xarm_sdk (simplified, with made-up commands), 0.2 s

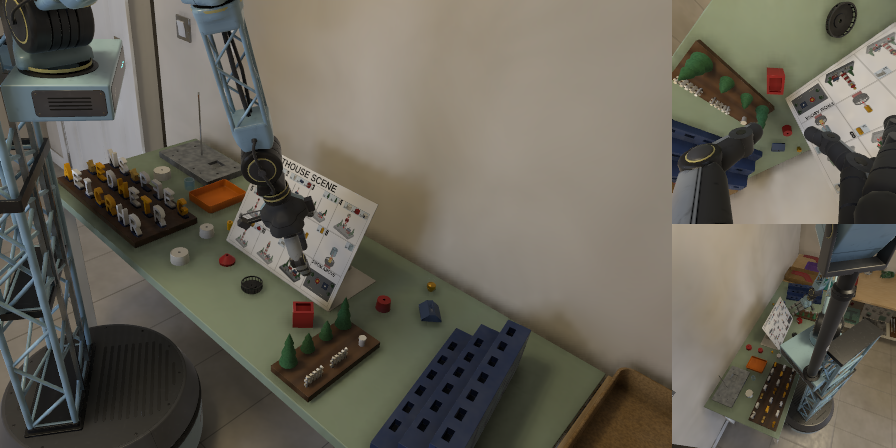R 561 -310 207, 36 8 -93, 12 98 13, 56, tips 0 -41 176, 30 125 157, 0 38 178, -30 125 157. Base. Camera 331 -1312 951, 24 81 -54, 97 -24 8
arm.set_servo_cartesian([560.5, -310.0, 207.0, 172.0, 20.1, 170.4])
arm.set_gripper_position(312)
arm.move_thumb(0.0, -41.1, 175.7)
arm.move_index(30.3, 124.6, 156.8)
arm.move_middle(0.0, 38.2, 177.7)
arm.move_ring(-30.3, 124.5, 156.8)
base.move(0.0, 0.0, 0.0)

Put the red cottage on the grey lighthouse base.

arm.set_servo_cartesian([560.9, -310.4, 186.8, 172.1, 20.1, 170.5])
arm.set_gripper_position(315)
arm.move_thumb(0.0, -40.9, 175.7)
arm.move_index(30.3, 124.8, 157.1)
arm.move_middle(0.0, 39.0, 177.9)
arm.move_ring(-30.3, 125.3, 156.7)
base.move(-0.1, 0.0, 0.0)
